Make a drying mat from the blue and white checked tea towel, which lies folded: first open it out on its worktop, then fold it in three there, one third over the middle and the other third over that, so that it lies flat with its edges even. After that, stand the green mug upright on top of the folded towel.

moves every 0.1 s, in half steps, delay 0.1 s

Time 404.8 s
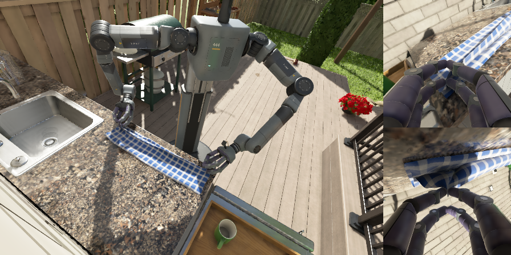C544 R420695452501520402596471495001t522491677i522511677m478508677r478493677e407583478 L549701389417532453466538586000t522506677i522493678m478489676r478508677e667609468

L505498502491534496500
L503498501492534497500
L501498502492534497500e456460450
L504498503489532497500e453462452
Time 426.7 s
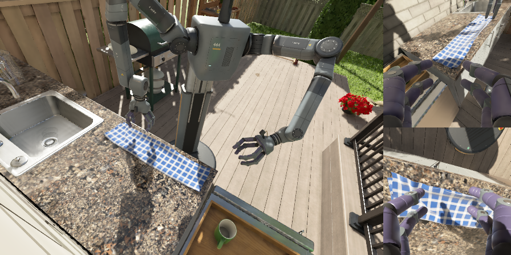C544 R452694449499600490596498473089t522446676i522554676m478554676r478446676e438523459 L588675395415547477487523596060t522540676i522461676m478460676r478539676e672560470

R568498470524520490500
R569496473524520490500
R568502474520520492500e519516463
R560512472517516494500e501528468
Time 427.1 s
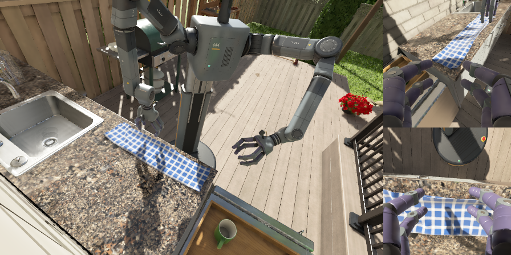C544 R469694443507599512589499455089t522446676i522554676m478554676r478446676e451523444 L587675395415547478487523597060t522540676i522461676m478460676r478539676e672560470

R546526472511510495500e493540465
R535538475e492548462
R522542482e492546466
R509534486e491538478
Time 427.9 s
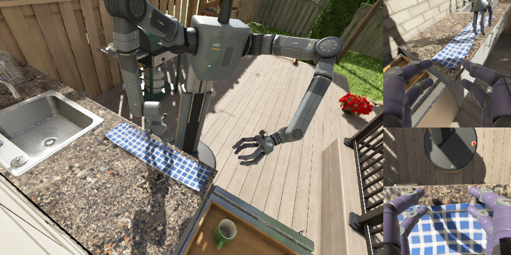C544 R479706435510598518586500450089t522446676i522554676m478554676r478446676e449538432 L587675395415547478487523596060t522540676i522461676m478460676r478539676e672560470

R496510497
R499506498
Rr500499500
hold
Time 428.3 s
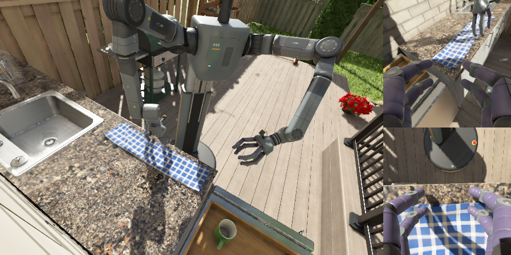C544 R478708434510598518586500450089t522446676i522554676m478554676r478446676e449539432 L587675395415547478487523597060t522540676i522461676m478460676r478539676e672560469

hold
hold
hold
R498492501
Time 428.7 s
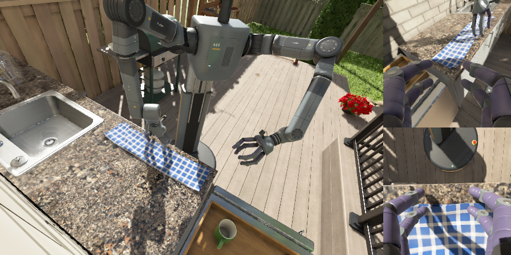C544 R479708434510598518586500450089t522446676i522554676m478554676r478445676e449539431 L587675395415547478487523597060t522540676i522461676m478460676r478539676e672560469

R498482501m500502500
R500486500m500501500e491490514
Re485500510
hold
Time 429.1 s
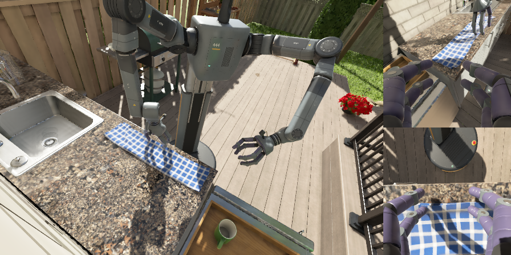C544 R478705434510598518586500450089t522446676i522554676m478555676r478445676e448537434 L587675395415547478487523597060t522540676i522461676m478460676r478539676e672560470

Re484506508
Re477508512
Re479508511
Re480508510
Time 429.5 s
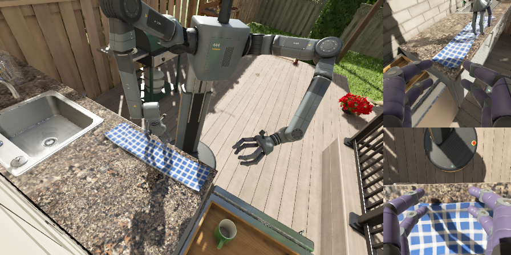C544 R478705434510598518586500450089t522446676i522554676m478555676r478445676e443539436 L587675395415547478487523597060t522540676i522461676m478460676r478539676e672560470

Re479508511
Rm500499500e478508514
Re480510513
Re478510514
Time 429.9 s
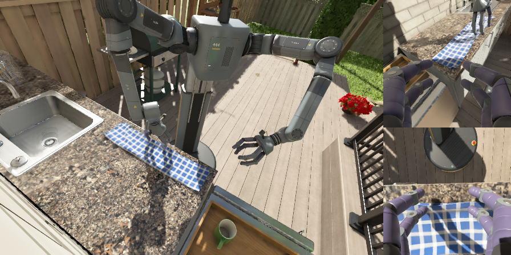C544 R478705434510598518586500450089t522446676i522554676m478555676r478445676e438541439 L587675395415547478487523597060t522540676i522461676m478460676r478539676e672560470

Re473512518
Re473514518
Re473514521
Re471516522
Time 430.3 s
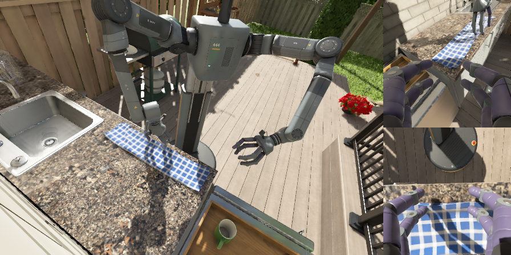C544 R478705434510598518586500450089t522446676i522554676m478555676r478445676e434543442 L587675395415547478487523597060t522540676i522461676m478460676r478539676e672560470

Re471518522
Re472520524
Re471522526
Re471522526
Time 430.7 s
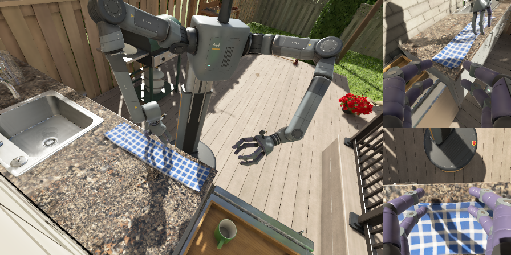C544 R478705434510598518586500450089t522446676i522554676m478555676r478445676e426549449 L587675395415547478487523597060t522540676i522461676m478460676r478539676e672560470

R500498500e472522528
Re472524528
R500500500e473526527
Re474526529
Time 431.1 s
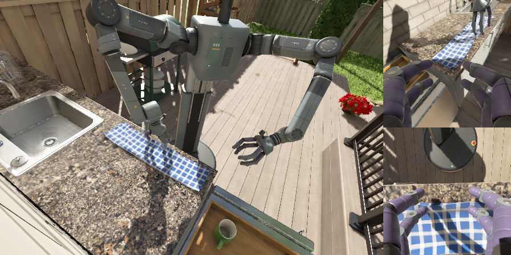C544 R478705434510598518586500450089t522446676i522554676m478554676r478445676e421553454 L587675395415547478487523597060t522540676i522461676m478460676r478539676e672560470

Re478526527
Re482524523
Re482524523
Re483524524
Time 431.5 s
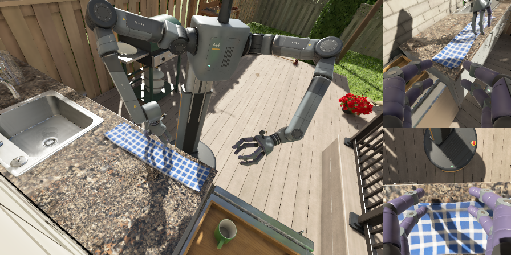C544 R478705434510598518586500450089t522446676i522554676m478554676r478445676e416558460 L587675395415547478487523597060t522540676i522461676m478460676r478539676e672560470

Re486520521
Re486518521
Re488520520
Re490520516
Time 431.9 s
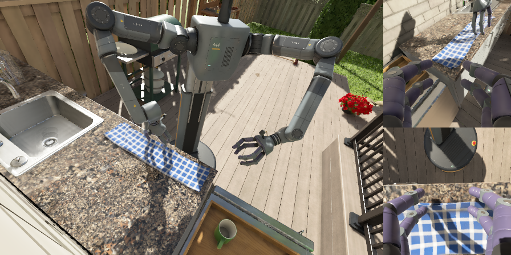C544 R478705434510598518586500450089t522446676i522554676m478554676r478445676e413563465 L587675395415547478487523597060t522540676i522461676m478460676r478539676e672560470

Re490514516
R502496499t500496500i500504500m500504500r500497500e492514515
R508470489497498499500t500493500i500508500m500507500r500493500
R514440479494496501500
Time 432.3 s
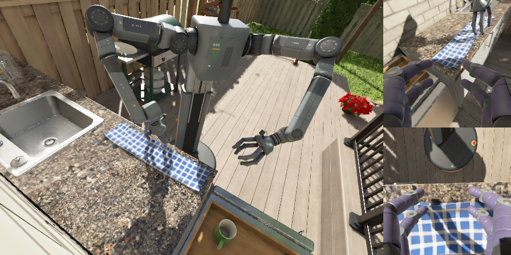C544 R479704434511598518586500450093t522443676i522556677m478556676r478444676e411565469 L587675395415547478487523597060t522540676i522461676m478460676r478539676e672560470

R527438466492494502500
R538452451492494502500
R548470437489492501500
R555484424489492501500
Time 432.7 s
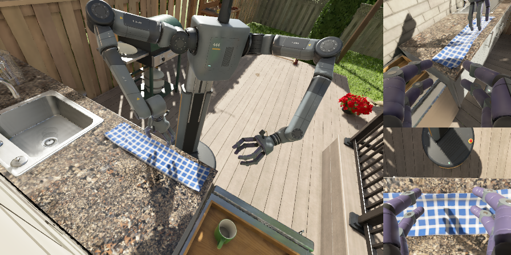C544 R484693427509599512588498453103t522439676i522562677m478561676r478439676e411563469 L587675395415547478487523597060t522540676i522461676m478460676r478539676e672560470

R559490422489492501500
R559490422487494502500
R562490423487494502500
R564488422487492502500
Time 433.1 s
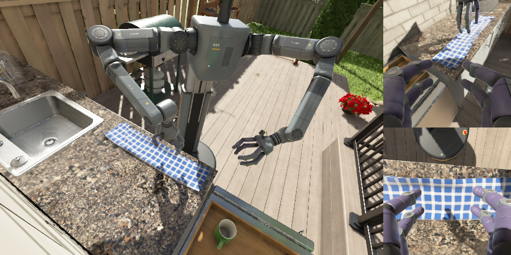C544 R496690409508600505591495459103t522439676i522562676m478561676r478438676e411589465 L587675395415547478487523597060t522540676i522461676m478460676r478539676e672560470

R565488421485492501500
R564490420485492501500
R563490421487492502500
R563490421487492502500
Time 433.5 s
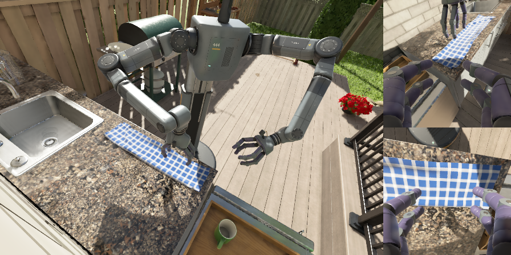C544 R512687389507600495594492466103t522439676i522562676m478561676r478438676e425618455 L587675395415547478487523597060t522540676i522461676m478460676r478539676e672560470

R563490421485492501500
R564490422485492501500
R564490422486492503500
R563490421485492501500
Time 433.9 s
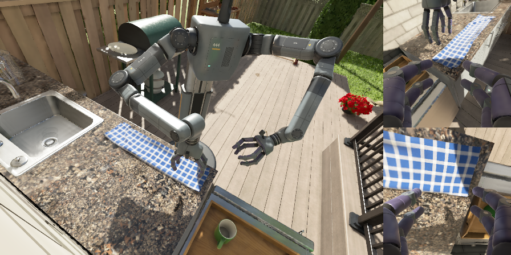C544 R526685371507599487595490472103t522439676i522562676m478561676r478438676e440628443 L587675395415547478487523597060t522540676i522461676m478460676r478539676e672560470

R563490421485492501500
R561490421485492501500
R561490421487492500500
R561492421487492500500e559488454
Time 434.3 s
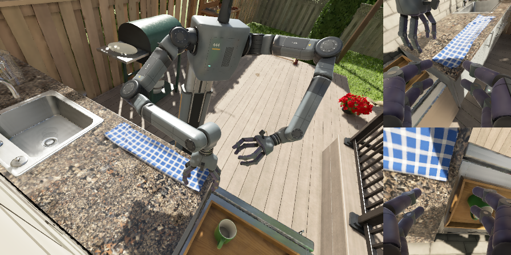C544 R538683356506598479597489478103t522439676i522562676m478561676r478438676e451630435 L587675395415547478487523597060t522540676i522461676m478460676r478539676e672560470

R556500426489494501500e559482456
R552510431491496500500
R548520437
R544526441
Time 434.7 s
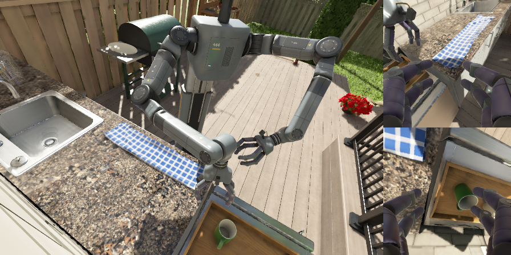C544 R551683339507596473598489483103t522439676i522562676m478561676r478438676e466628426 L587675395415547478487523597060t522540676i522461676m478460676r478539676e672560470

R542526442
R540528443
R542528442
R540528443
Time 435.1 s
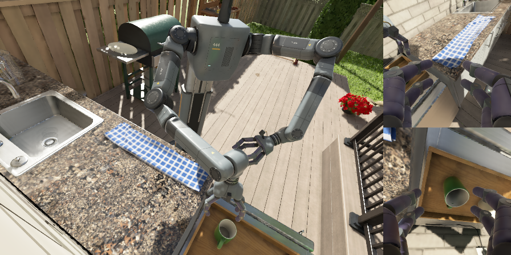C544 R562689324507596473598488483103t522439676i522562676m478561676r478438676e487625419 L587675395415547478487523597060t522540676i522461676m478460676r478539676e672560470

R527518461
hold
hold
hold
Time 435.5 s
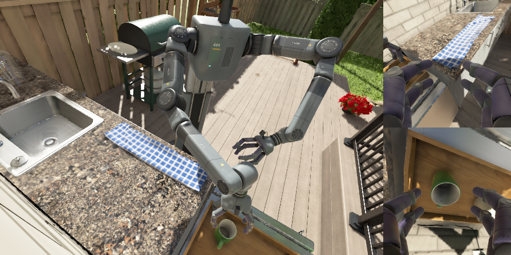C544 R567692318507596472598488483103t522439676i522562676m478561676r478438676e494622417 L588675395415547478487523597060t522540676i522461676m478460676r478539676e672560469

hold
hold
R501502497
R501502497
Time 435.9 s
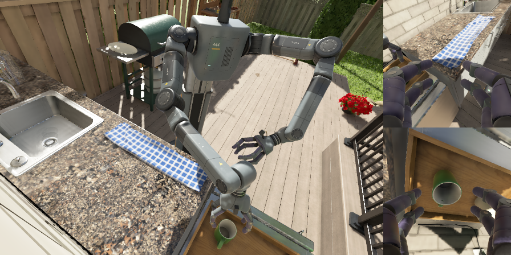C544 R567692318507596472598488483103t522439676i522562676m478561676r478438676e493622418 L587675395415547478487523597060t522540676i522461676m478460676r478539676e672560469

hold
R500498500
hold
hold
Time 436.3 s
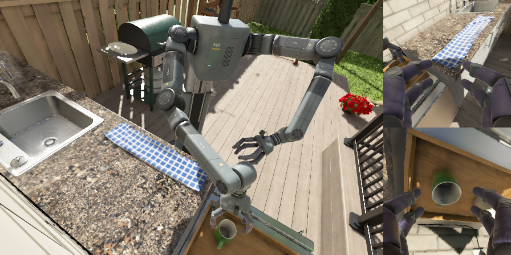C544 R567692318507596472598488483103t522439676i522562676m478561676r478438676e494622417 L587675395415547478487523597060t522540676i522461676m478460676r478539676e672560470

R502520495t500502500m500499500r500501500
R503542489t500504500i500497500m500496500r500504500
R504552487
R503552489t500503500i500496500m500495500r500505500
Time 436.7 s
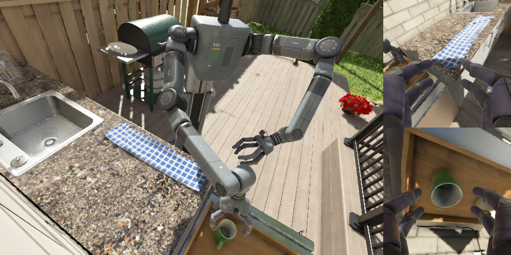C544 R567698316507596472598488484099t522442676i522560676m478559676r478441676e499622418 L587675395415547478487523597060t522540676i522461676m478460676r478539676e672560469

R503548496i500496500m500495500r500505500
R500538500t500506500i500493500m500495500r500505500
R500526500t500502500i500496500m500495500r500505500
R498518501t500502500i500496500m500496500r500505500
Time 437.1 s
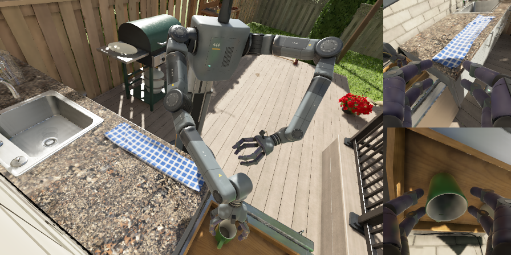C544 R568707315507596472598488483091t522445676i522556676m478554676r478446676e502622418 L587675395415547478487523597060t522540676i522461676m478460676r478539676e672560469

R500508500t500499500i500500499m500499500r500501500
Rt500507499i500491499m500491499r500509499
Rt500503500i500497500m500499500r500501500
Rt500506500i500490500m500491500r500509500
